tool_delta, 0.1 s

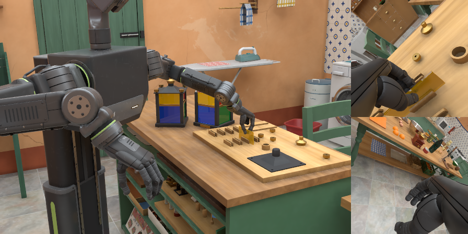R -82 346 723, 0 100 0, 99 0 -17, 40, tips 13 13 104, 18 66 105, 3 66 106, -10 66 102, -23 68 92. L 283 506 1587, 0 100 0, -93 0 -36, 0, tips 13 -33 104, 20 -45 105, 6 -45 105, -8 -34 49, -18 -33 44. Base. Camera 572, -1 26 96, 100 3 0

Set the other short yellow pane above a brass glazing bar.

R500500500500500500501t500500500i500500500m500500500r500501500l500500500 L500499479500500500501t501489496i498505499m499506497r500499499l500499499 B500500500
